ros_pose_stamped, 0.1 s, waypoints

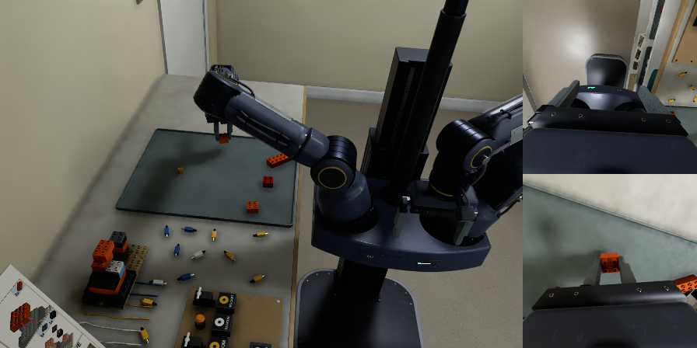R -251 -552 59, 0 0 -100, -38 92 0, 31. L 307 -21 264, 0 0 -100, 0 -100 0, 110. Base. Camera 945 -304 906, -77 -7 -64, -12 99 4
right_pose: {position: {x: -0.2509, y: -0.5515, z: 0.0592}, orientation: {x: 0.195, y: -0.981, z: 0.002, w: 0.001}}
right_gripper: {position: 0.0306}
left_pose: {position: {x: 0.3070, y: -0.0206, z: 0.2644}, orientation: {x: -1.000, y: 0.000, z: 0.000, w: 0.001}}
left_gripper: {position: 0.1100}
base: {forward: 0.0000, left: 0.0000, turn_left: 0.000}

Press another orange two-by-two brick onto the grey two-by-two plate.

right_pose: {position: {x: -0.1897, y: -0.5738, z: 0.0757}, orientation: {x: 0.195, y: -0.981, z: 0.000, w: 0.000}}
right_gripper: {position: 0.0000}
left_pose: {position: {x: 0.3072, y: -0.0209, z: 0.2643}, orientation: {x: -1.000, y: 0.000, z: 0.000, w: 0.000}}
base: {forward: -0.0002, left: 0.0006, turn_left: 0.000}
